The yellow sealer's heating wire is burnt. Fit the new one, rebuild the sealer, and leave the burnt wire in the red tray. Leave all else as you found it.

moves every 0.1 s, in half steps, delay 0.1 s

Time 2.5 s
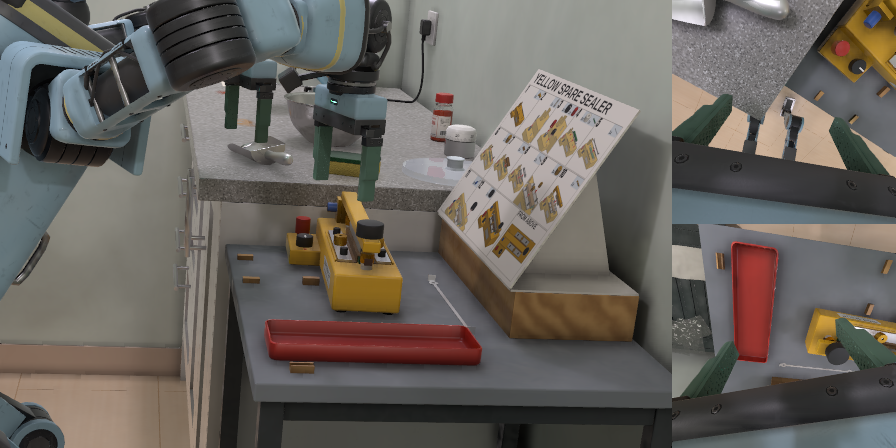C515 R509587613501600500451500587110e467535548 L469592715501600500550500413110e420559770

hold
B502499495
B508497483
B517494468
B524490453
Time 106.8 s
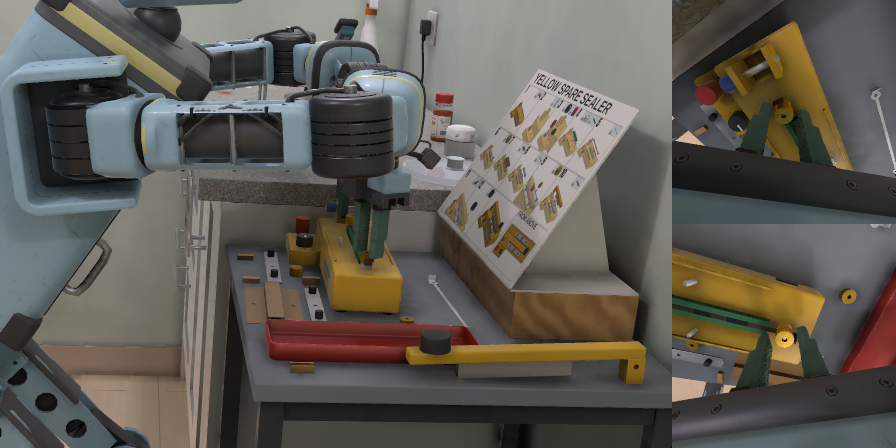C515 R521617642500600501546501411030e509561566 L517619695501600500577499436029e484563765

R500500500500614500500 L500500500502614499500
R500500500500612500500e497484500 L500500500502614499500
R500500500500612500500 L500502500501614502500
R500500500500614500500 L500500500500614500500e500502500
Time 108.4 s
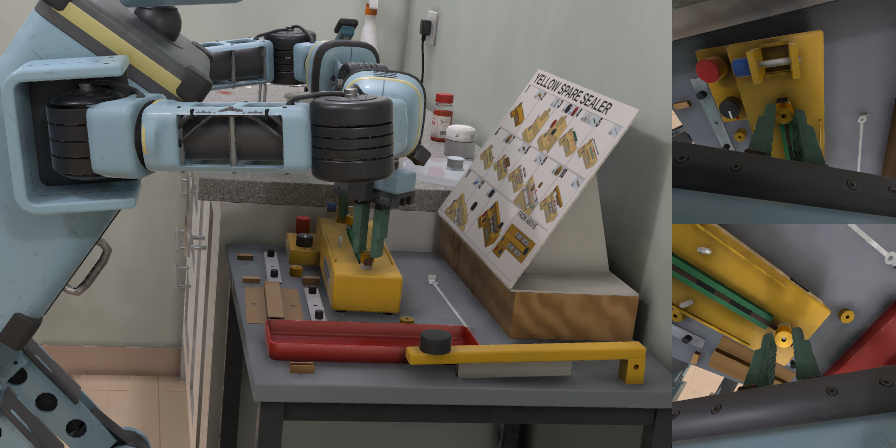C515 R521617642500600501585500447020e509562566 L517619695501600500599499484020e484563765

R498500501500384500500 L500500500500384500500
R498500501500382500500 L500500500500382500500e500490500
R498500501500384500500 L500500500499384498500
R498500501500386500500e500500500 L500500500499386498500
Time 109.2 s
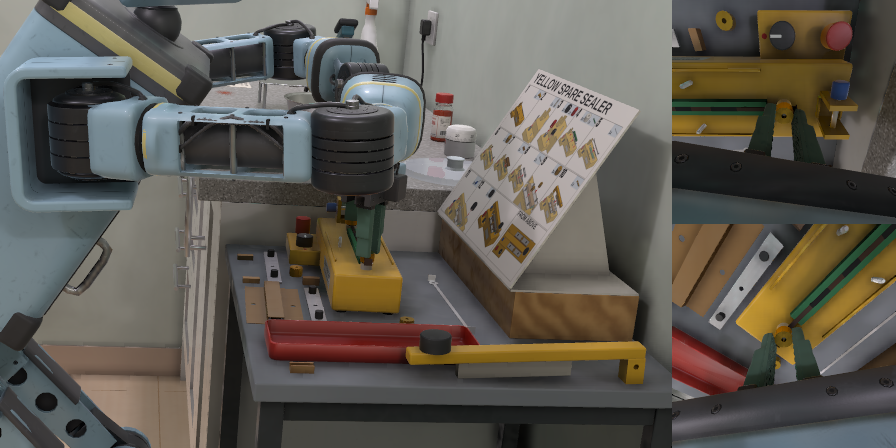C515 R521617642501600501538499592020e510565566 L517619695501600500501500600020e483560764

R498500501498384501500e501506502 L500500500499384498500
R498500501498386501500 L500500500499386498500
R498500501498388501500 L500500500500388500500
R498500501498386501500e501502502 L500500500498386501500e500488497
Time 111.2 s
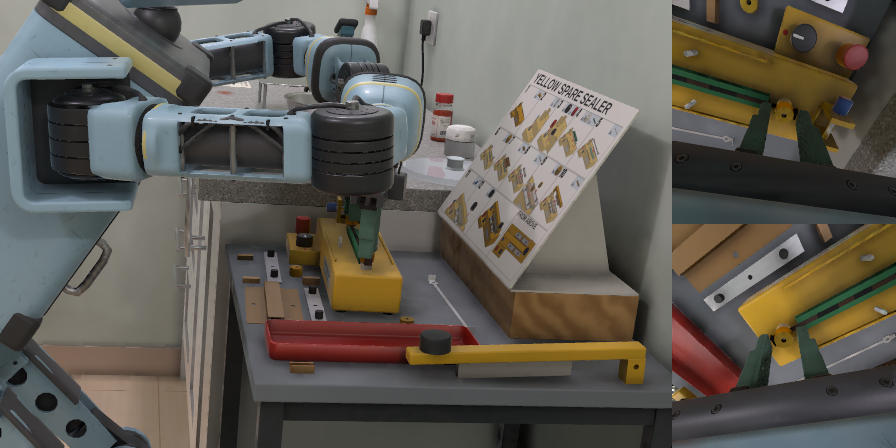C515 R521617642500600501531499595030e510565566 L517619695501600500492500600030e483559764

R500500500500614500500e499490498 L500500500500614500500e500504500
R500500500500614500500 L500500500501614502500
R500500500500614500500 L500500500500614500500
R500500500500614500500 L499500498500616500500e500506503
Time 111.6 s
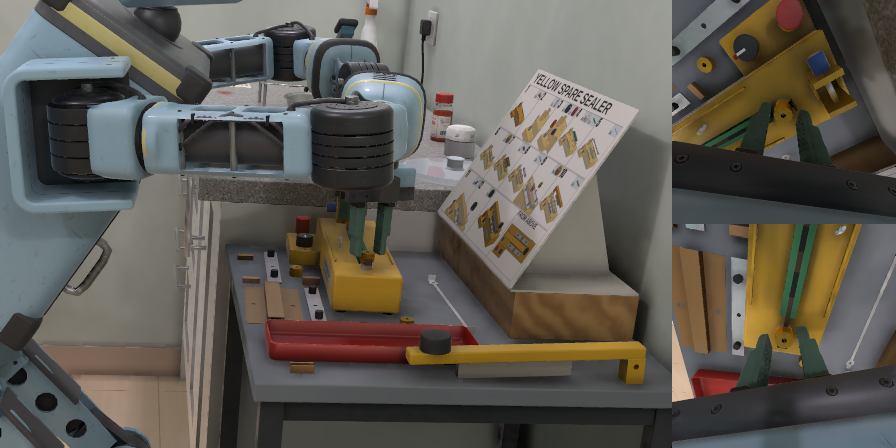C515 R521617642500600501596500528030e510564566 L517619695501600500578499563030e484562765

R500500500499618498500 L500500500502618499500
R500500500499618498500e499490498 L500500500502616499500
R500500500500614500500 L500502500500614500500
R500500500500614500500 L500500500500614500500e500502500
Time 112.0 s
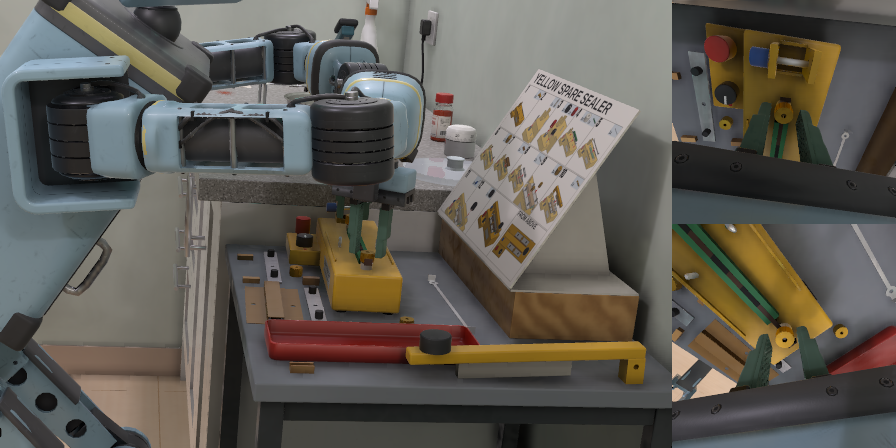C515 R521617642500600500589500454030e510563566 L517618695501600500600499491030e484562765

R500500500500616500500e499490498 L500500500500618500500
R500500500502616499500 L500498500500618500500
R500500500500614500500 L500500500503614500500
R502500499500614500500e500484503 L500500500502612499500e502504499
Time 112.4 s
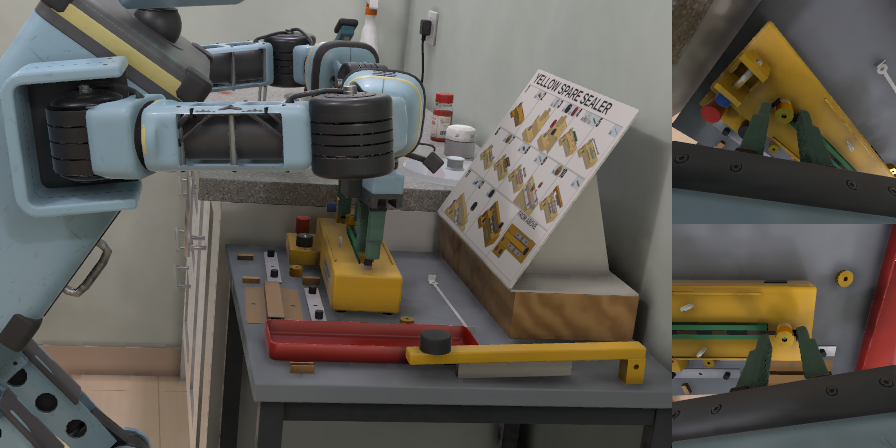C515 R521617642500600501512501401030e509561566 L517618695501600500548499412030e484564765

R502500499500616500500 L500502500500614500500
R500500500500614500500 L500500500500614500500e500502500
R500500500500612500500 L500500500503614500500
R500500500500578500492 L500500500502578499492
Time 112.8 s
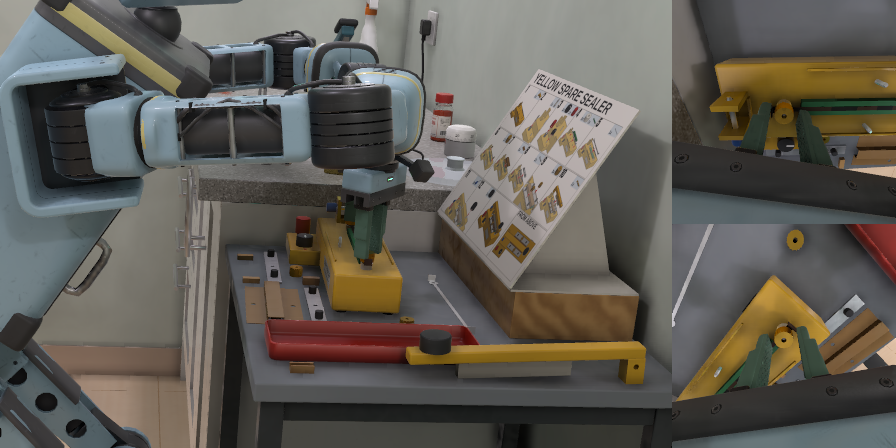C515 R521617642501600501432501426030e509558566 L517618695501600500465500406030e484565765

R498500501500492500500 L500500500500492500500
R498500501498418501490 L500500500500418500492e500494500
R500500500500390500500e501506502 L500500500500390500500
R500500500500386500500 L500500500500386500500
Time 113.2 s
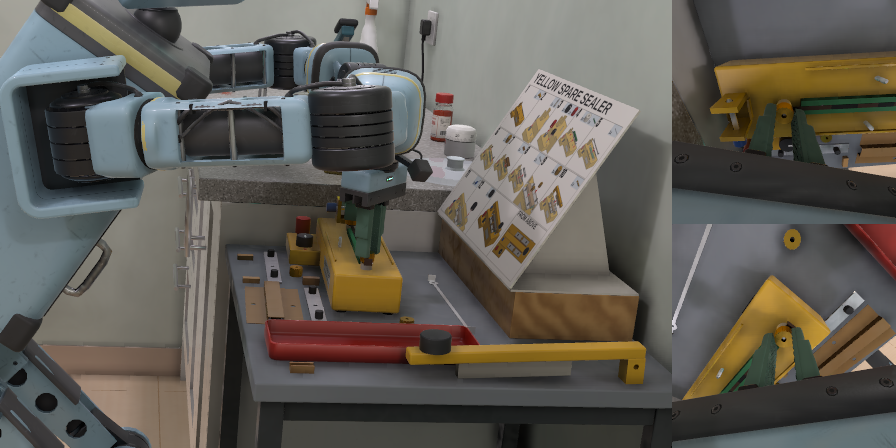C515 R521617642500600501465501406019e509559566 L517619695501600500503500400019e484564765

R500500500500386500500 L500500500498386501500
R500500500500386500500 L500500500497386500500
R500500500500384500500e500506500 L500500500499384498500e498490501
R500500500500384500500 L500500500500384500500
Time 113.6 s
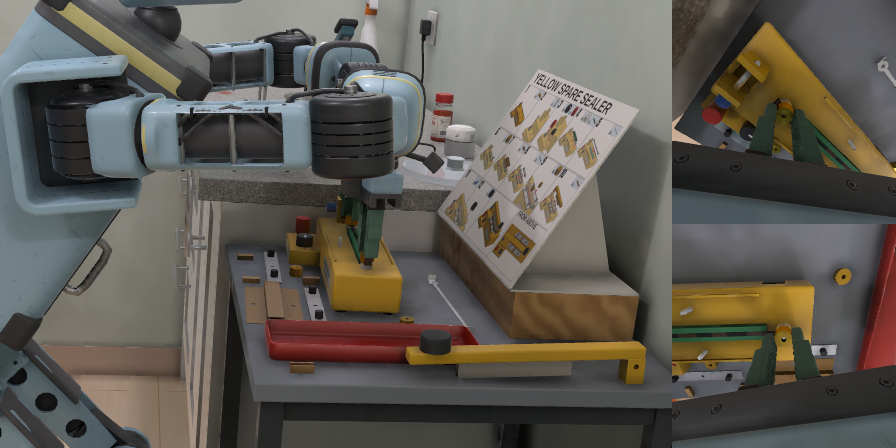C515 R521617642500600501539500408019e509561566 L517619695501600500571499430019e484564765

R500500500500384500500 L500500500500384500500
R500500500500384500500 L500500500500384500500
R498500501500384500500e501506502 L500500500499384498500e497490503
R498500501500384500500 L500500500499384498500
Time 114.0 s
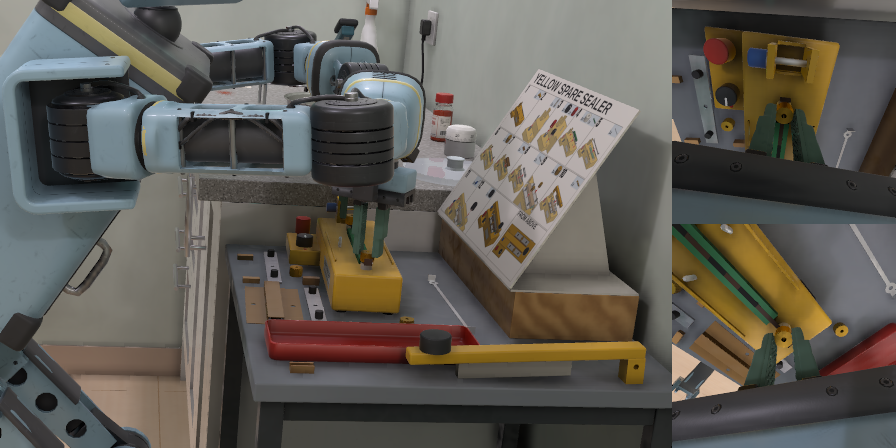C515 R521617642501600501598499481019e509563566 L517618695501600500598499520019e484562765

R498500501500384500500 L500500500500384500500
R498500501500384500500 L500500500498384501500
R498500501498386501500e501504502 L500500500497386500500e498490501
R498500501500386503500 L500500500499386498500
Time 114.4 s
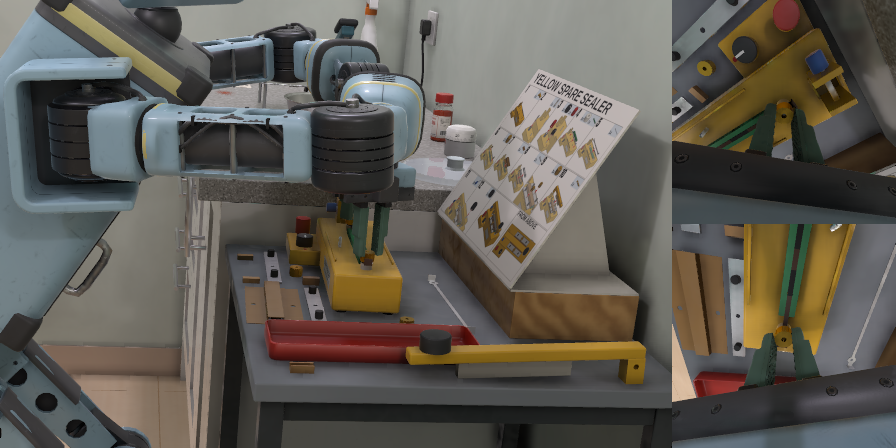C515 R521617642501600501584499554019e510565566 L517618695501600500557500582019e484561764

R498500501500386503500 L500500500500386500500
R498500501501382502500e500502500 L500500500500382500500
R498500501500384500500 L500500500500384500500
R498500501500384500500 L500500500498384501500e499488498
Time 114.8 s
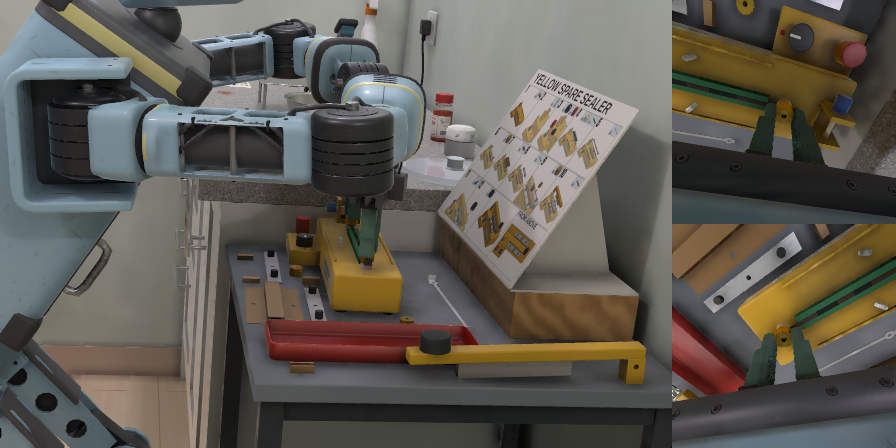C515 R521617642501600501513499599019e510565566 L517618695501600500474500597019e483560764

R498500501500386500500 L500500500498386501500
R498500501498388501500 L500500500500388500500
R498500501498386501500 L500500500500388500500
R498500501500386500500 L500500500499386498500e497488500
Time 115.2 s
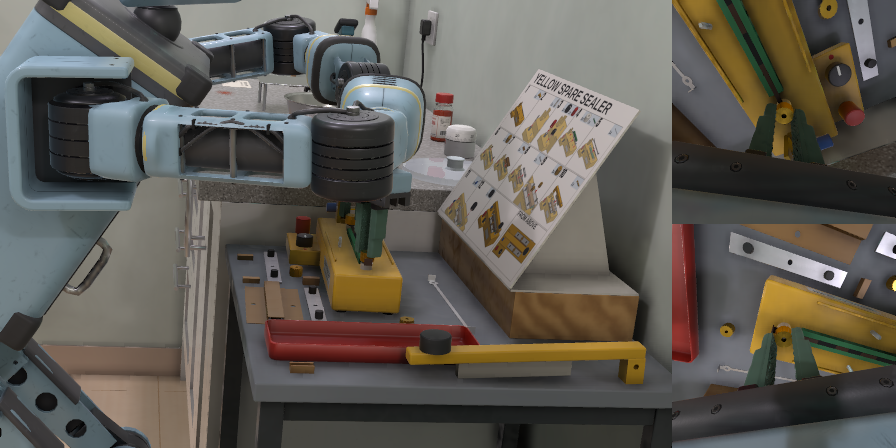C515 R521617642501600500434500575019e510567566 L517618695501600500410501544019e483558764

R498500501500408500500 L500500500499408498500
R498500501500454500500 L500500500500454500500
R498500501500486500500 L500500500500486500500
hold
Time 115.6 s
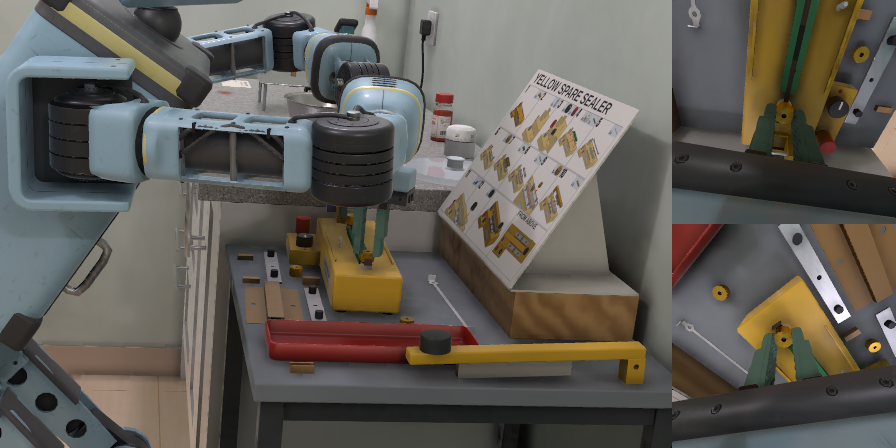C515 R521617642501600501405501531019e510568566 L517618695501600500400501492019e483556764

hold
R498500501500548500515e500494500 L500500500500548500515
R498500501500596500511 L500500500500596500511
R500500500500614500500 L500500500500612500500e500506503
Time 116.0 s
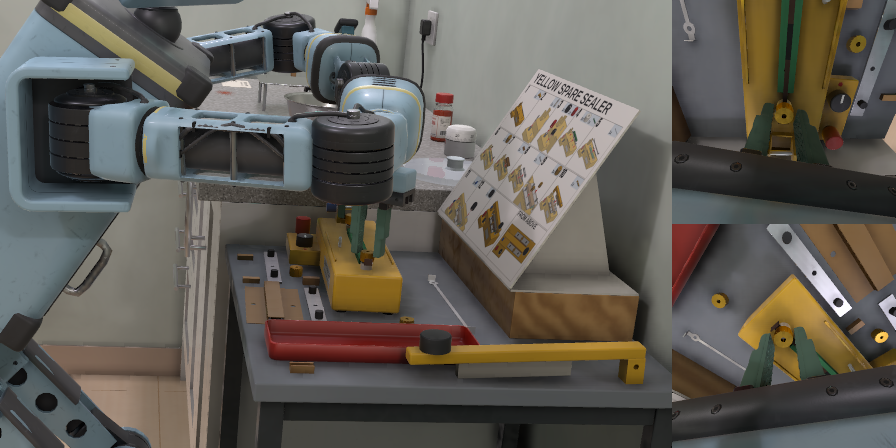C515 R521617642501600500421500561030e510567566 L517618695501600500404501526033e483557764

R502500499500614500500 L501500502500614500500
R502500499500614500500e499490498 L500500500502614499500
R500502500502614499500 L500502500502612499500
R500500500502614499500 L500500500500614500500
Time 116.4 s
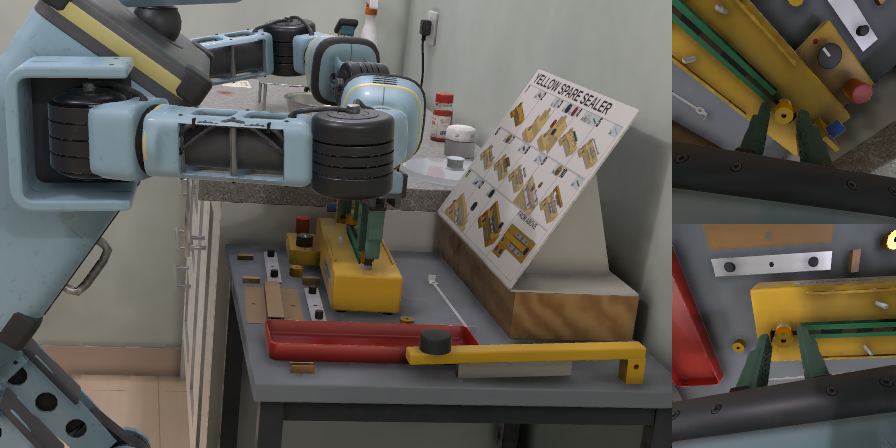C515 R521617642501600500484500599030e510566566 L517618695501600500447501585030e483558764

R499500498500616500500 L500500500501616502500e500506500
R500500500500616500500e499488498 L500500500502616499500
R500500500500614500500 L500500500502616499500
R500500500500614500500 L500500500500614500500
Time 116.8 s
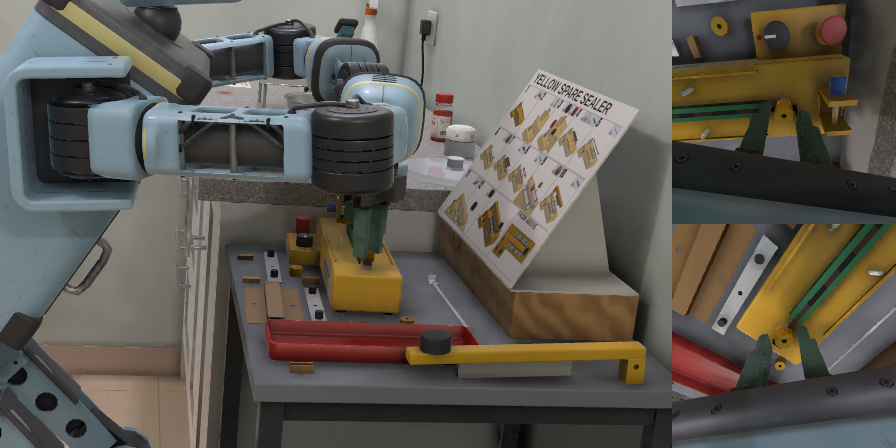C515 R521617642501600500573499569030e510564566 L517618695501600500542499591030e483560764

R500500500500614500500 L500502500500612500500
R500500500502616499500e499490498 L500500500500614500500e500502500
R500500500502616499500 L500500500500616500500
R500500500500616500500 L500500500502618499500
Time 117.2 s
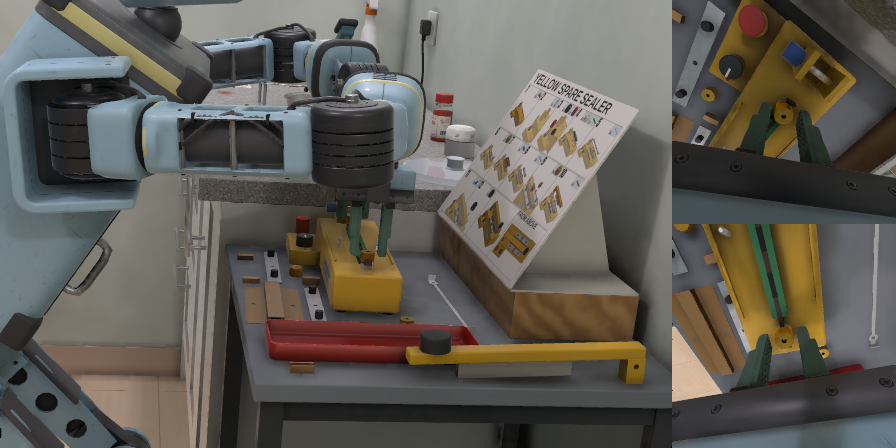C515 R521617642501600501600499500030e510563566 L517619695501600500592499538030e483562765

R500500500500614500500 L500500500502614499500e502506499
R500500500500616500500 L500502500501616502500
R500500500500616500500e498486501 L500500500501616502500e502504499
R500500500500616500500 L500500500500616500500
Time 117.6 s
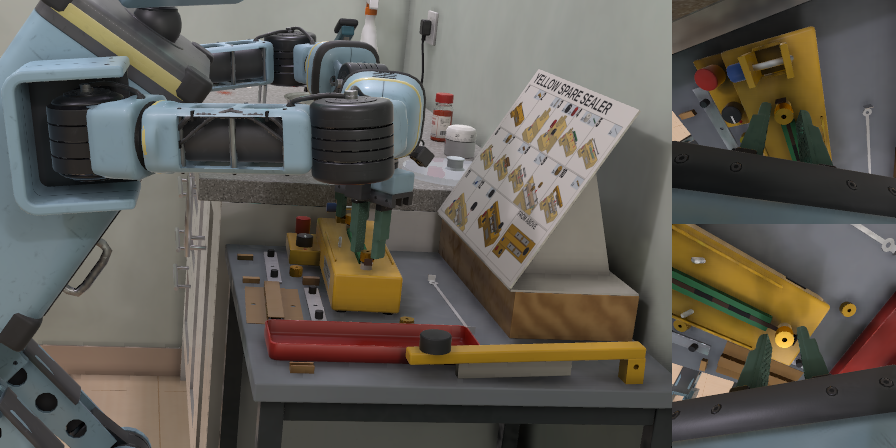C515 R521617642500600501555501417030e509561566 L517619695501600500583499444030e484564765

R500500500500614500500 L500500500500614500500
R500500500500614500500 L500500500500614500500e500502500
R500500500500614500500 L500500500502614499500
R500500500500612500500e497484500 L500500500502614499500
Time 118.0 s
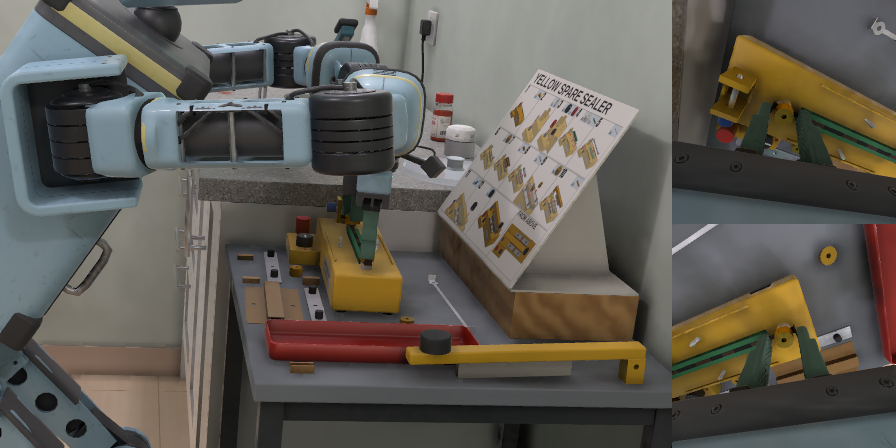C515 R521617642500600501483501401030e509560566 L517618695501600500522499402030e484564765

R500500500500614500500 L500502500500614500500
R500498500499592498492 L500500500500590500492e500502500
R500500500500508500500 L500498500500508500500
R500502500500428500491 L500498500500428500485
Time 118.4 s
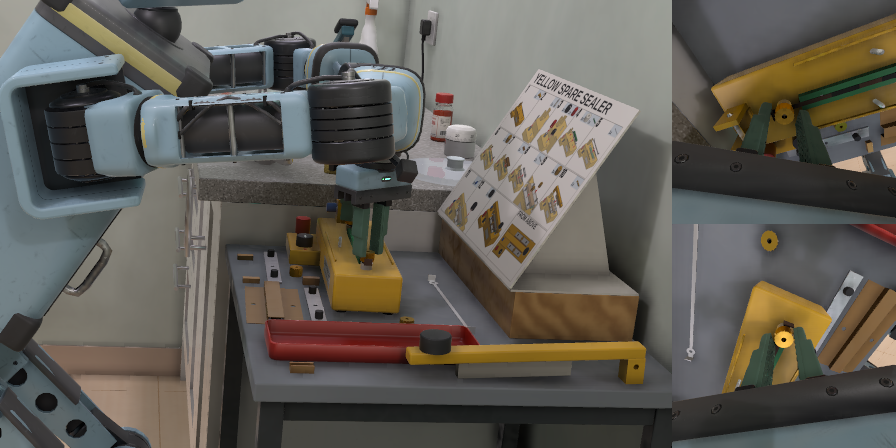C515 R521617642501600501424501435022e509557566 L517619695501600500455500411022e484566765

R500502500500392500500 L502500499500392500500e502494496
R500502500500386500500 L502500499500388500500
R500502500500386500500 L502500499500386500500
R500502500498386501500 L501500502500386500500e498490501
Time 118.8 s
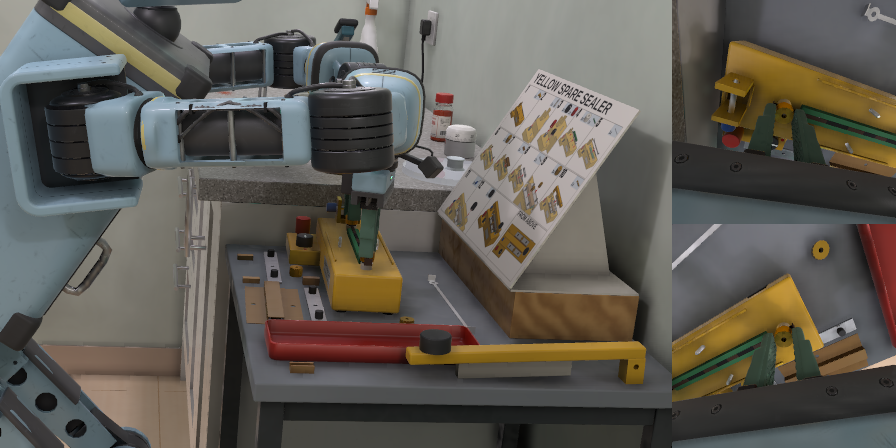C515 R521617642501600501492501400020e509559566 L516618695501600500530500405020e484565765

R500502500498384501500 L501500502497384500500
R500502500500382500500e500506497 L501500502499382498500
R501502502500384500500 L501500502500384500500
R501502502500386500500 L501500502500386500500e498490501
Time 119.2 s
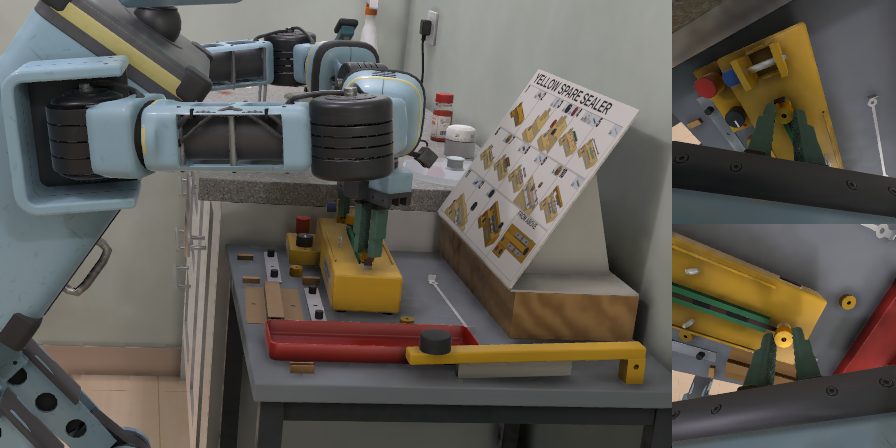C515 R521617642501600501579500438020e509562566 L517618695501600500596499472020e484563765

R501502502500384500500 L501500502500384500500
R500500503500382500500 L500500500500382500500
R498500501500384500500e500502500 L500500500500384500500
R498502501501384502500 L500500500499384498500
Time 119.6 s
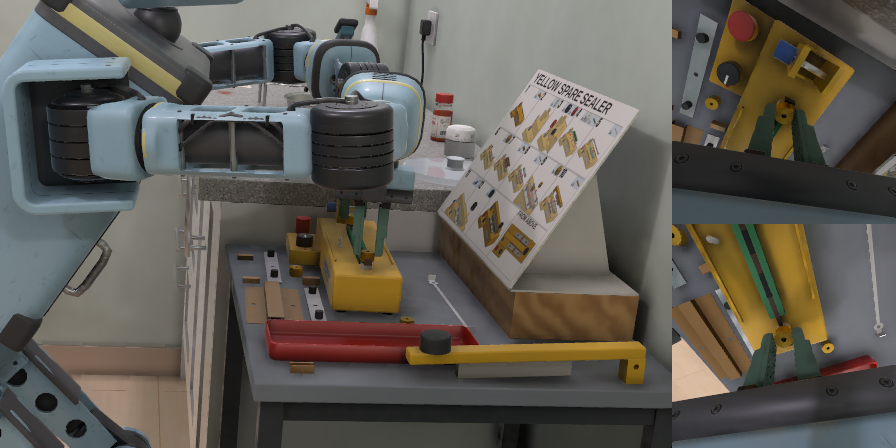C515 R521617642501600500598499521020e510563566 L517618695501600500583499556020e484562764

R498502501501386502500 L500500500499386498500
R498500501501386502500 L500500500500386500500e497492500
R498500501500386500500 L500500500498386501500
R498502501500384500500 L500500500498384501500e499488498
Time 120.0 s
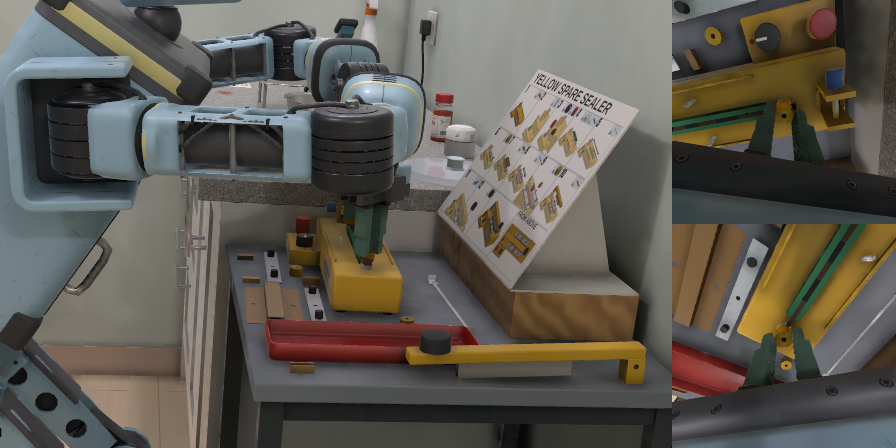C515 R521617642501600501558499582020e510565566 L517618695501600500522499597020e484561764

R498502501498382501500 L500500500500382500500
R498502501498384501500 L500500500500384500500
R498500501498386501500e501504502 L500500500499386498500
R498500501498386501500 L500500500499386498500e499492498
